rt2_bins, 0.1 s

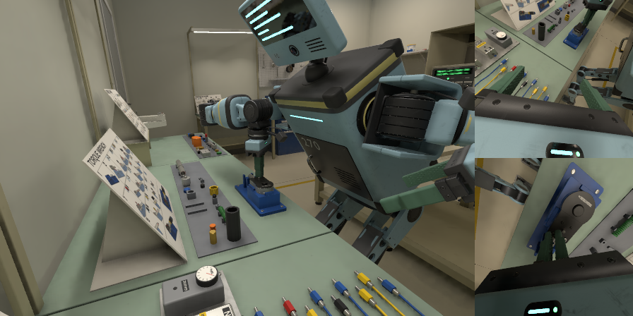R 319 -47 85, 0 -1 -100, 72 70 0, 7. L 274 406 195, 34 -75 -58, -91 -41 0, 110. Base. Camera 631 651 368, -31 -91 -28, -94 34 -6

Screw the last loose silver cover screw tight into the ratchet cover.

0 128 127 128 128 128 96 255 128 128 128 128 128 128 0 128 128 128
